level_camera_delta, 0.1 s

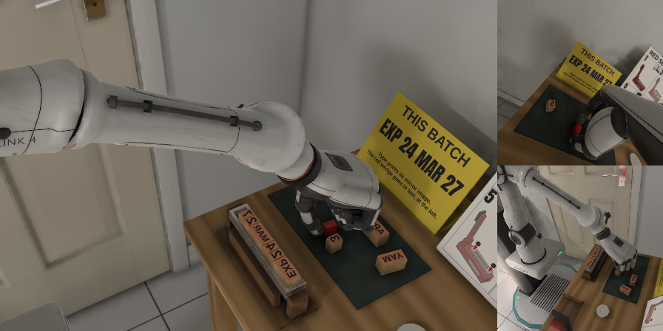R 136 740 605, 0 100 0, 93 0 37, 11, tips 21 43 176, 22 88 178, 9 62 105, -14 57 93, -30 56 84. Base. Camera 1528, 0 71 71, 100 0 0

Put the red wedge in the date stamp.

R500500500500500500495t500503500i500494500m500500500r500500500l501500500 B500500500
